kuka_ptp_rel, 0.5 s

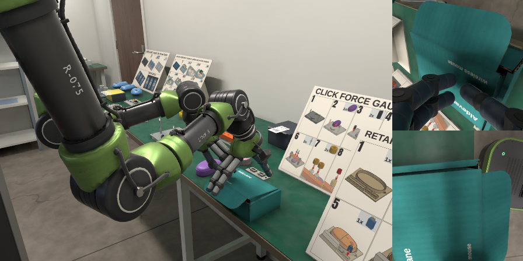R joints -34 10 92 -11 -71 -161, 493 37 71, -11 -3 -99, -96 -26 12, 126, tips 0 -102 128, 12 101 130, -12 101 130. L joints -9 -8 112 -6 -94 -57, 481 102 86, 41 -53 -74, -20 74 -64, 4, tips 0 11 146, 12 -10 147, -12 -10 147. Torso joints 687. Base. Camera 154 -615 505, 30 89 -35, 94 -33 -5

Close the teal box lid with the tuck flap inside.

R: PTP_REL {A1 0.07, A2 -0.18, A3 -0.81, A4 -0.03, A5 1.00, A6 0.13}
L: PTP_REL {A1 0.37, A2 0.86, A3 1.16, A4 0.05, A5 -1.97, A6 -0.56}
L: GRIP(4.1)
L: SET_thumb({thumb_x 0.0, thumb_y -1.6, thumb_z -0.2})
